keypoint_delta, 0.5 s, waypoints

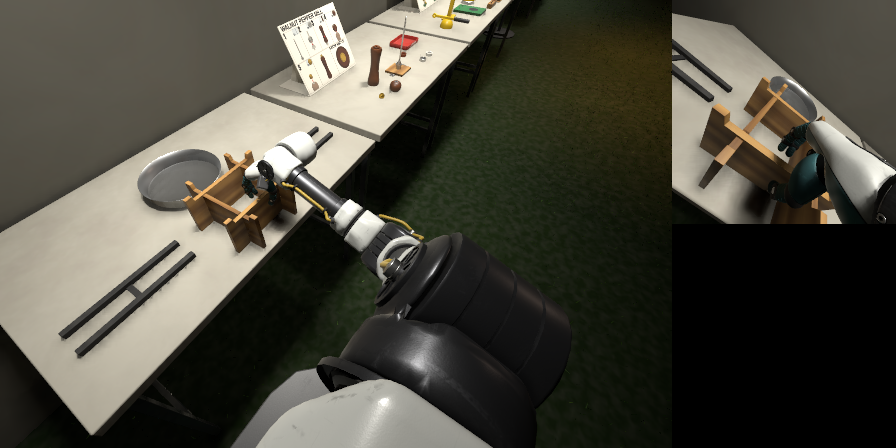R -206 589 587, -10 99 3, -88 -10 47, 44, tips 15 17 124, 24 77 125, 6 76 125, -10 40 66, -22 39 59. Base. Head -55 50. Camera 702, 0 77 64, 100 0 0

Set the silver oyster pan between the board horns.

R490434505497500503505501498t500500500i500500500m500500500r500500500l500500500 B500500500
